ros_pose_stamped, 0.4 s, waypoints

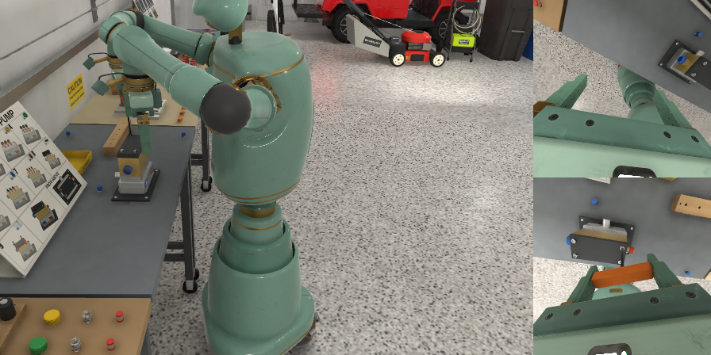R 397 -41 1086, -2 0 -100, 17 -98 0, 79. L 350 271 1122, 0 0 -100, 5 -100 0, 110. Base. Camera 331 1276 1567, -24 -84 -49, -97 25 4
right_pose: {position: {x: 0.3966, y: -0.0411, z: 1.0855}, orientation: {x: -0.996, y: -0.087, z: 0.010, w: 0.000}}
right_gripper: {position: 0.0793}
left_pose: {position: {x: 0.3498, y: 0.2713, z: 1.1220}, orientation: {x: 1.000, y: 0.027, z: 0.001, w: 0.001}}
left_gripper: {position: 0.1100}
base: {forward: 0.0000, left: 0.0000, turn_left: 0.000}

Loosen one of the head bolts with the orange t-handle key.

right_pose: {position: {x: 0.3970, y: -0.0415, z: 1.0828}, orientation: {x: -0.987, y: -0.160, z: 0.013, w: -0.001}}
right_gripper: {position: 0.0694}
left_pose: {position: {x: 0.3497, y: 0.2711, z: 1.1222}, orientation: {x: 1.000, y: 0.027, z: 0.001, w: 0.001}}
base: {forward: 0.0000, left: 0.0002, turn_left: 0.000}
